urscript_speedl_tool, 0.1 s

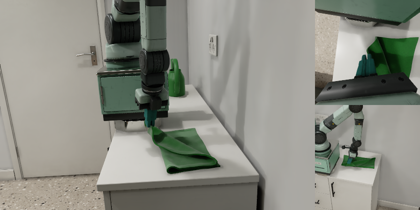R -42 299 872, -12 95 30, 93 0 37, 3. Camera 1174, -1 27 96, 100 5 0

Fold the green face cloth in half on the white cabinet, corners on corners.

speedl(in_tool([0.025, 0.144, -0.175, -0.07, -0.06, 0.13]), a=5)
rq_move(247)
